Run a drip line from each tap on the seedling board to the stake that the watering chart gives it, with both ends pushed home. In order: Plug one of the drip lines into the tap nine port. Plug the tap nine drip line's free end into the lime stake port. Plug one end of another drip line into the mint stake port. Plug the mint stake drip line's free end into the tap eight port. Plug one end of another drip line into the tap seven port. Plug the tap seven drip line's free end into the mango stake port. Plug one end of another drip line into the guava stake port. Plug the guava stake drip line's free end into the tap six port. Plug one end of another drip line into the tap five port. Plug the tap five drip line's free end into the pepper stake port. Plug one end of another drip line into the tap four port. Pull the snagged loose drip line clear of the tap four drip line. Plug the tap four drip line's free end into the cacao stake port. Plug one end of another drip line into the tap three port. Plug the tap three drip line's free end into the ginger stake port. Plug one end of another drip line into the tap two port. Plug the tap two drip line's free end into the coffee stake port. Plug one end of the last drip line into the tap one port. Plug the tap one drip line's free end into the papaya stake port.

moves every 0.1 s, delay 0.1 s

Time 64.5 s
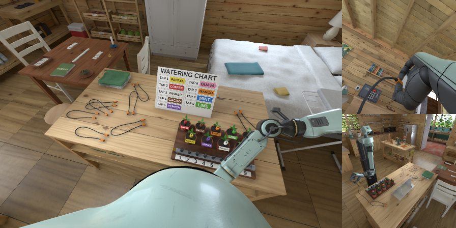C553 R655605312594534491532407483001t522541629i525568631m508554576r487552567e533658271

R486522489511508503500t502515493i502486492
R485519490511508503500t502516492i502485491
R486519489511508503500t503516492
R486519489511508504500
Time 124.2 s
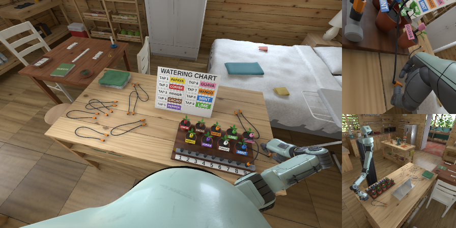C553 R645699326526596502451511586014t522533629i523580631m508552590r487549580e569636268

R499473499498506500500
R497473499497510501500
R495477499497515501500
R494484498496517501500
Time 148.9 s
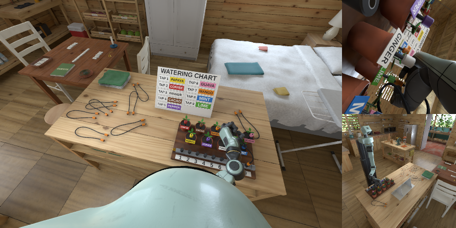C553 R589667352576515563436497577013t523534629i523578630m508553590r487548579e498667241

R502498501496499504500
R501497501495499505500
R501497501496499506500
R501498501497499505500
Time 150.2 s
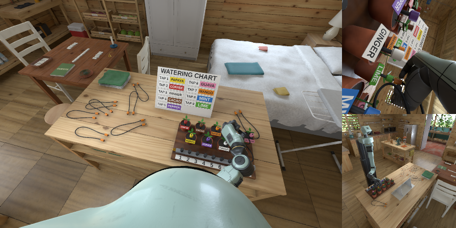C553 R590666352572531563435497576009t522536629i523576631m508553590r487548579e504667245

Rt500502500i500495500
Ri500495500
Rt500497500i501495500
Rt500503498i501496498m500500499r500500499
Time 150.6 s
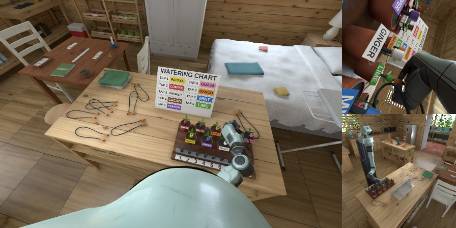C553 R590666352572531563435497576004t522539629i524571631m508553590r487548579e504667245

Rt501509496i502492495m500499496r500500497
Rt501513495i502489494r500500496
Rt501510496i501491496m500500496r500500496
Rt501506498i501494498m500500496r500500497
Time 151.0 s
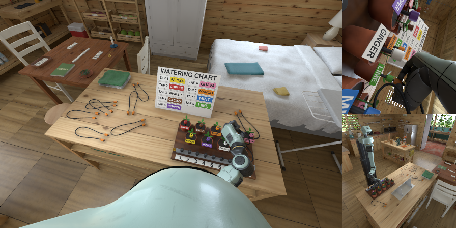C553 R590666352572531563435497576001t522540628i525568630m508552587r487548577e504667245

Rt500504499i500496499m500500496r500501497
Rt500503499m500500497
hold
Rm500500501r500500501
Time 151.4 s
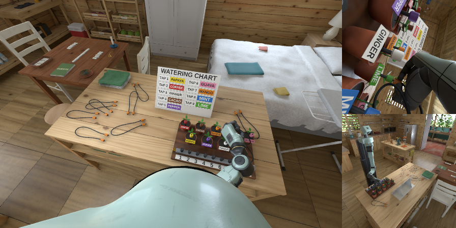C553 R590666352572531563435497576001t522540628i524568631m508552582r487549573e504667245

R501500501
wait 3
R501501501
R501502501
hold
R501503501
hold
R501504501
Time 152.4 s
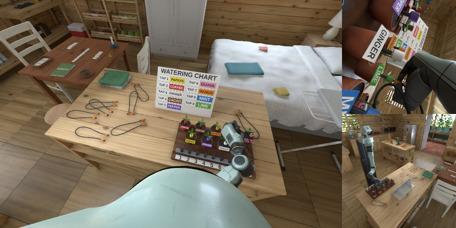C553 R590666352572530563435497576001t522540628i525568630m508552583r487549574e504667245

hold
R501504501
R501504501
R501505501
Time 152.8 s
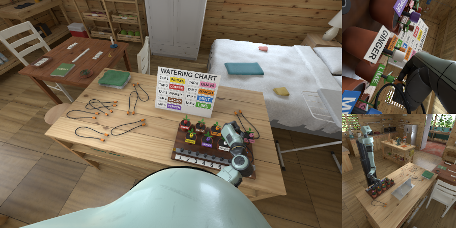C553 R590667352572530563435497576001t521540628i525568630m508552583r487549574e504667245

hold
R501504501
R501505502
R501505502
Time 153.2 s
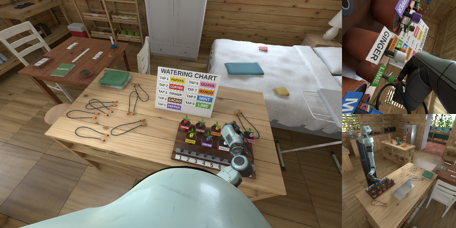C553 R590667352572530563435497576001t521540628i525568631m508552583r487549574e503667245

R501505501
hold
R501504502
R501504502
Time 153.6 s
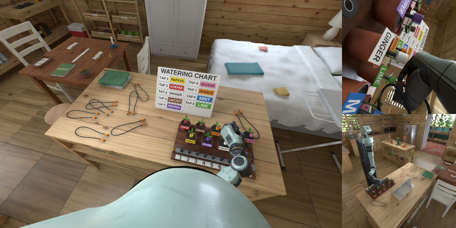C553 R590668352572530563435497576001t521540628i525567630m508552583r487549574e503667245

hold
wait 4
R501501502i501498499m500500502r500500501
R501500502t502500500i500503499m500500503r500500503
Rt501496501i499508500m500500506r500500505
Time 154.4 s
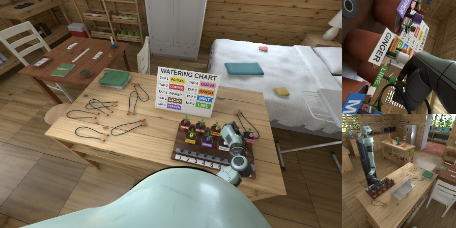C553 R590668352572531563435497576001t521540628i525568630m508552584r487549574e503667245

R501500501t501495501i499510500r500500505
Rt500495501i499507501
hold
Rt500499500
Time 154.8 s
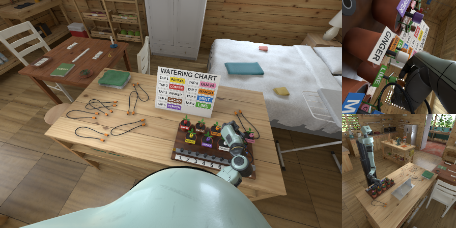C553 R590668352572531563435497576010t522535629i524577630m508552589r487549580e503667245

hold
R500499500t500501500
R501498500
R501496500
R501494500
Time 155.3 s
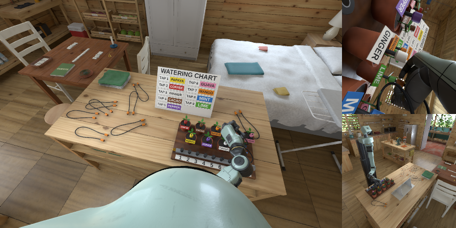C553 R590667352572531563435497576010t522535629i524577631m508552589r487549580e503667245

R501492500
R501491500
R501492501500499501500
R501493501
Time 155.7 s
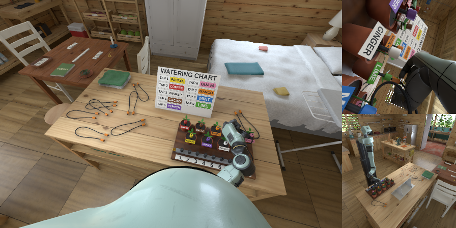C553 R591664352571531563435497576010t522535629i524577631m508552589r487549580e504667246

R501495500
R500497500
hold
hold
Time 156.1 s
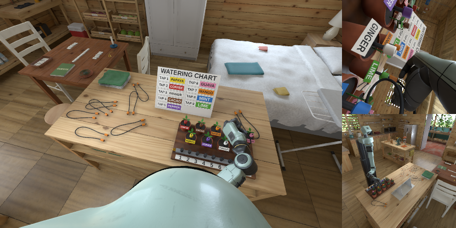C553 R591662352571531563434497575010t522535629i524577631m508552589r487549580e506667246

hold
Rt500503500i500496500
Rt500504500i500495500
Rt500504500i500495500
Ri500496500
Rt500502500i500498500
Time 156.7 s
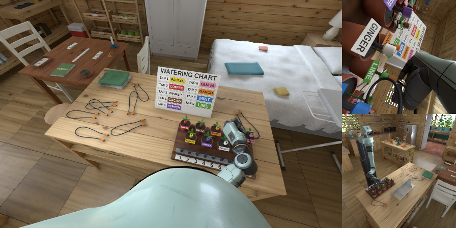C553 R591662352571531563434497575005t522538629i524573631m508552589r487549580e506667246

hold
Rt500499500
Rt501501499i501496499r500500499
Rt500501500i500499500r500499500
Rt500502499i500498499
Rt500502500i500502500
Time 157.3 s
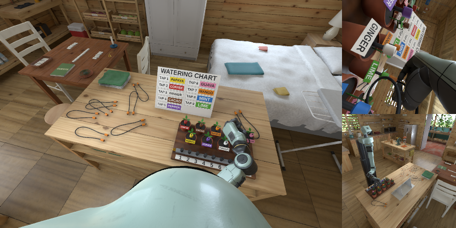C553 R591662352571531563434497575001t522540629i524569631m508552589r487548579e506667246

Rt500502500
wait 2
Rt500501500
Rt500503500i500497500
Rt500505500i500495500
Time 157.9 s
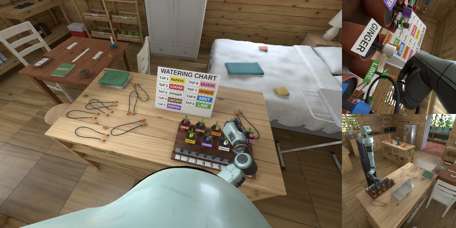C553 R591662352571531563434497575000t522542628i525571630m508552589r487548580e506667246

hold
Rt500504500i499500500
Rt500500499i500498499
Rt501503498i501496498m500500498r500501498
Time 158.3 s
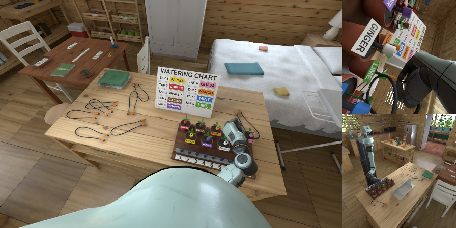C553 R591662352571531563434497575000t522545629i524569631m508552589r487548580e506667246

Rt501505497i501493497m500499496r500500496
hold
Rm500500496r500500496
Rm500500496r500500497
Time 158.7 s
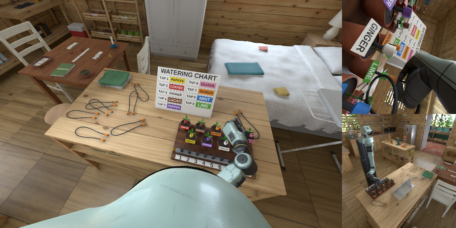C553 R591662352571531563434497575000t522545628i525567630m508552586r487548576e506667246

Rm500500496r500500497
Rm500500496r500501497
Rm500500496r500501497
Rm500500496r500501497
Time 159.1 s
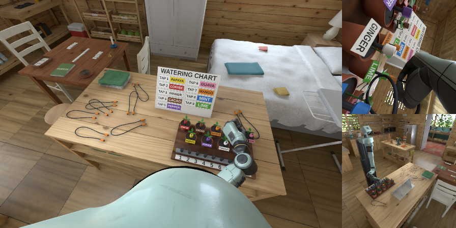C553 R591662352571531563434497575000t523545628i525567630m508553582r487549572e506667246

Rm500500496r500501497
hold
R500501500m500500497r500501498
Rm500501497r500502499
R500502500
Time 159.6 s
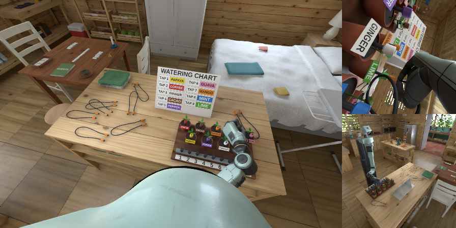C553 R591662352571531563434497575000t523545628i525567630m508553578r487550568e506667246

R500503500
R500504500
hold
R500504500
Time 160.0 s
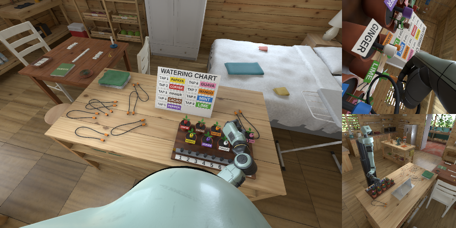C553 R591662353571531563434496575000t522545628i525567631m508554577r487552568e506667246

R501505501
hold
R500505500
R500506500
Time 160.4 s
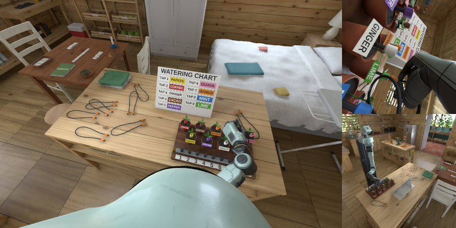C553 R591663353571531563434496575000t522545628i525567631m508554576r487552568e506667247

hold
R500507501
hold
R500507501
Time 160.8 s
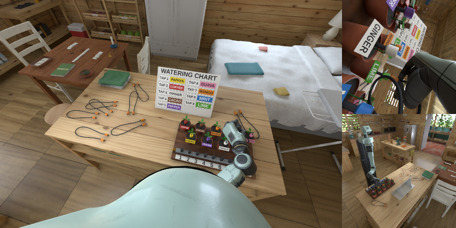C553 R591663353571531563434496575000t521546628i525567631m508554576r487552568e506667247

R500508501
hold
R501509501
R501510501
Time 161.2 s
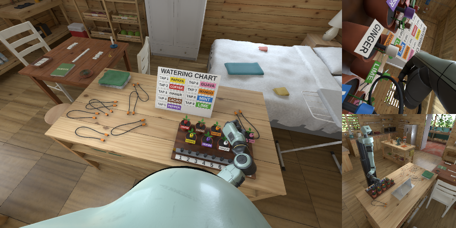C553 R591663353571531563434496575000t520546627i525567631m508554576r487552568e506667247

hold
R501501501500500500500
hold
hold
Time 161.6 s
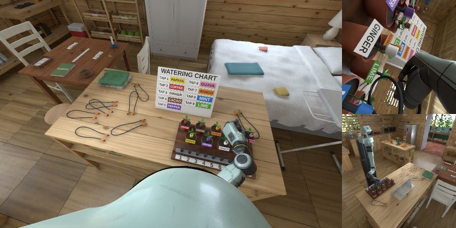C553 R591663353571531563434496575000t521546627i525567631m508554576r487552568e506667247

hold
hold
hold
hold
hold
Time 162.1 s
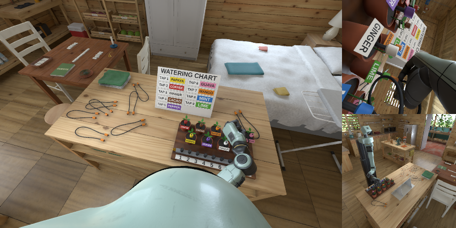C553 R591663353571530564434496575000t521546627i525567631m508554576r487552568e506667246

R500503501
R500504501
R500505501
hold
R501506501
R501507501
R501508501
hold
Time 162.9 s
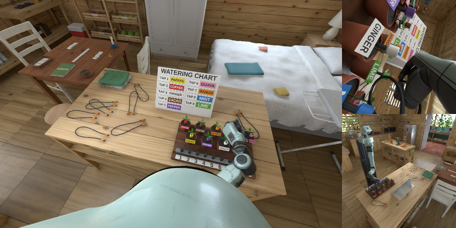C553 R591663353571530564434496575000t520546627i525567631m508554576r487552568e506667247

R500509501
hold
R500510501
hold
R501511501
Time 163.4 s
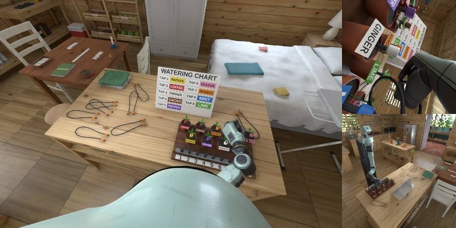C553 R591663353571530564434496575000t520546627i525567631m508554576r487552568e506667247

R501512501
hold
R501513501
hold
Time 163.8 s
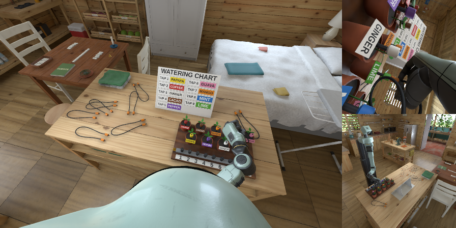C553 R591664353571530564434496575000t519546627i525567631m508554576r487552568e506667247

R501514501
hold
R500515501
R501516501
R501516501
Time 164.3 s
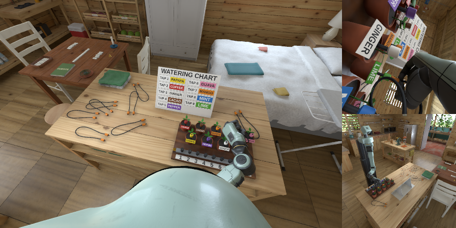C553 R591664353571530564434496575000t518546627i524568631m508554576r487552568e506667247

R502516501t505502500i501495498m500500501r500499501
R502513501m500499503r500499502
R502513501
R502514501m500499503r500499503
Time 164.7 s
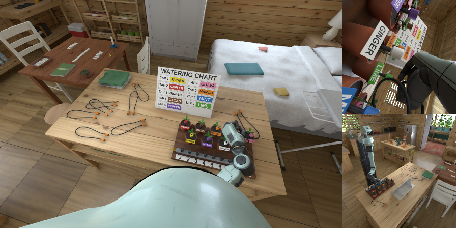C553 R592665353571530564434496575000t514544628i524568631m508553578r487551569e505667247

hold
hold
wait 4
R502510501
R502508501
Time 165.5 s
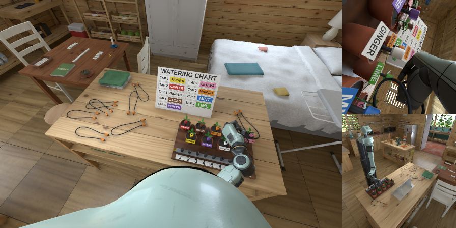C553 R592665353571530564434496575000t513544627i525568631m508553579r487550571e505667247

R502506501
R502504502
R502502502
R502500501
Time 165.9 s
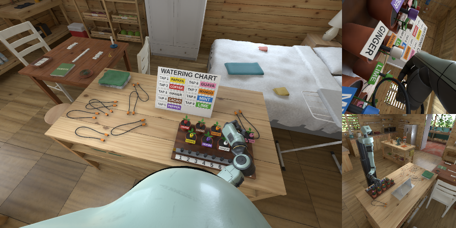C553 R591665353571530564434496575000t515544628i525568631m508553579r487550571e505667246

hold
hold
hold
R497502496t505503499i500497499m500500502r500500501
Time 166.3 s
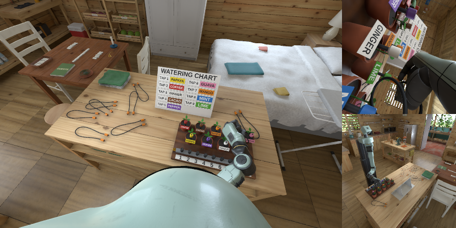C553 R591664353571530564434496575000t518543628i525567630m508553580r487550571e505667246

R492502493t504498500i499503500m500500505r500499504
R494503494t504492501i499510500m500500504r500499506
R497503498t504490500i499512500m500498505r500499506
Rt504491500m500499505r500499505
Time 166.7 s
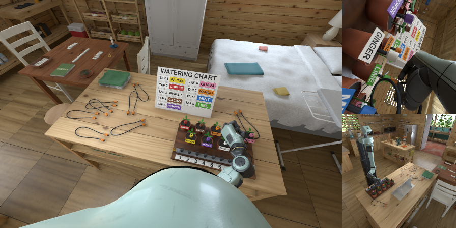C553 R589664351571531563434496575005t521539629i524574630m508553584r487549576e503667245

Rt501496500m499500505
Rt500499500r500500501
hold
hold
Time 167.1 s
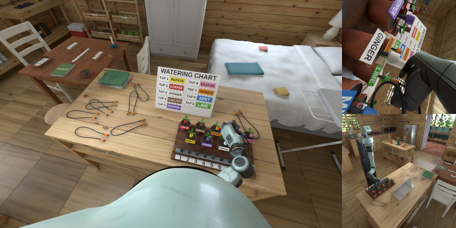C553 R589665351571531564434496575014t522533629i524580630m507552589r487548580e502667244

hold
R501501501
R502501502
R502501502
R503502503499500500500
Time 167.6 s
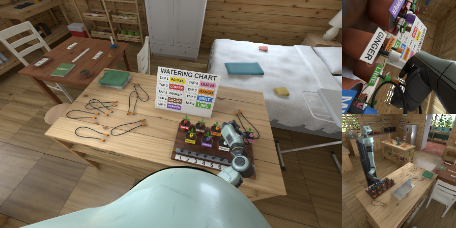C553 R589665351571531564434496575014t522533629i524580630m507552589r487549580e503667244

R504503504
R503503504
R502502503
R502501502
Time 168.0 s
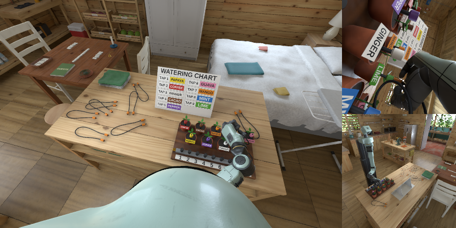C553 R590666353571531563434497575014t522533629i524580630m507552589r487549580e504667246

hold
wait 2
Rt500503500i500497500
Rt500505500i500495500
Ri500495500
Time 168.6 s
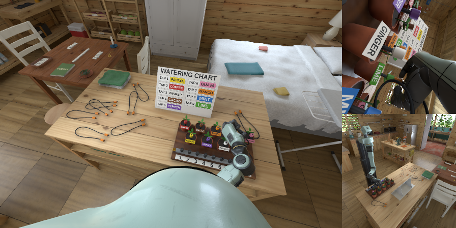C553 R591666353571531563434497575011t522534629i524578631m507552589r487549580e505667246

Ri500495500
Ri500495500
Rt500496500i501495500
Ri501495500
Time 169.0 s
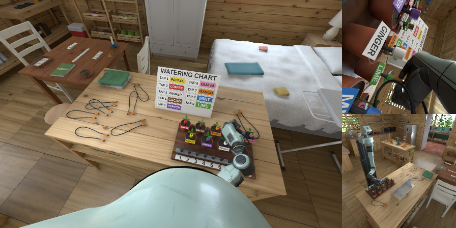C553 R591666353571531563434497575005t522538629i524572631m507552589r487549580e505667246

Ri500495500
Ri500495500
Ri500495500
Rt501504499i501497498m500501500r500500499
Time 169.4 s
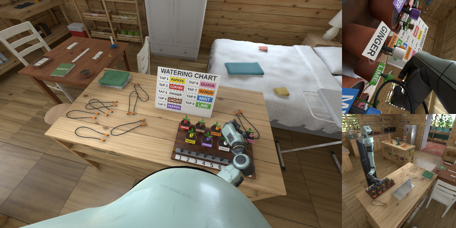C553 R591666353571531563434497575007t522534629i524567631m507552589r487549580e505667246

Rt501508497i502493495m501500497r500500497
Rt501512495i502490493m501500496r500500496
Rt501511495i502489493m500500496
Rt501512496i502488494m500500496r500500497
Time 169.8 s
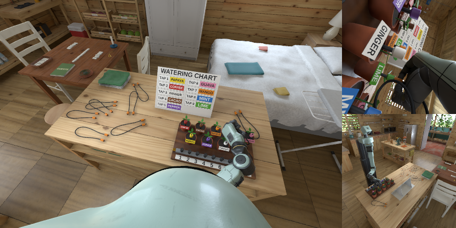C553 R591666353571531563434497575001t523539627i525565630m508552586r487549576e505667246

Ri502488494m500500496r500500497
Rt501512496i502487494m500500496r500500497
Ri503487493m500500496r500500497
Rt501513495i501486492m500500496r500501497
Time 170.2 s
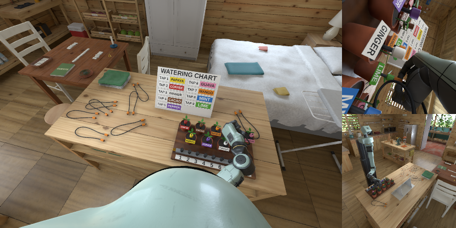C553 R591666353571531563434497575000t523540628i528565631m508552581r487549573e505667246

hold
Ri503486492m500501497r500501497
hold
hold
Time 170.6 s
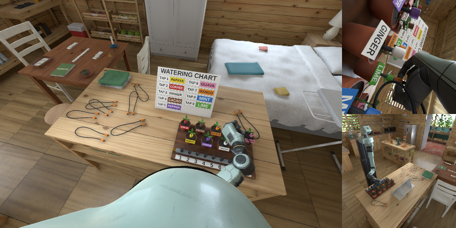C553 R591666353571531563434497575000t522540628i525564631m508553577r487550569e505667246

Rm500501499r499502499
hold
Rt502511495i503488493m500500501r500501500
Rt501505498i501497497m500501504r500498505
Rt500499500i499508499m500497508r501497509
Rt501496501i499511500m500499507r500500508
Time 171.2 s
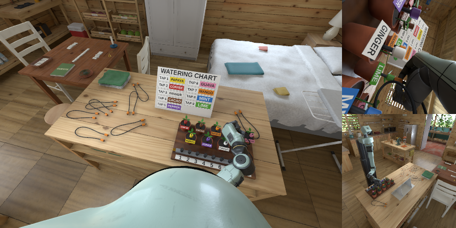C553 R591666353571531563434497575000t522540628i525565631m508554577r486551569e505667246

Ri499511500r500499507
Rt500496501i499506500m500500503
Rt500499500i500501500m500500506
Ri500499500
